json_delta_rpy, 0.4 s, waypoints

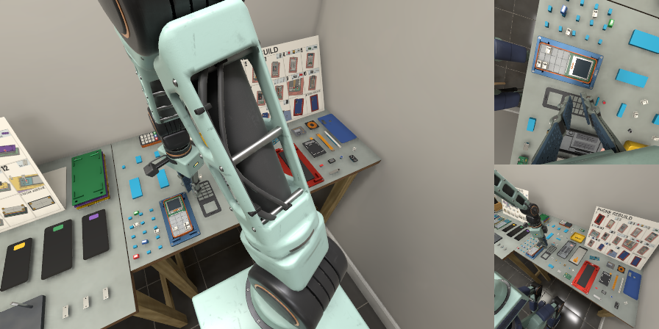R 403 82 58, 0 0 -100, 86 51 0, 22. Base. Camera -12 101 660, 55 -28 -79, -45 -89 0

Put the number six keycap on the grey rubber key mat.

{"arm": {"position": {"x": 35.7, "y": -24.2, "z": -0.7}, "rotation": {"roll": -0.3, "pitch": -0.1, "yaw": -27.1}, "grip": 0.14}, "base": {"forward": -0.1, "left": 0.1, "turn_left": 0.0}}
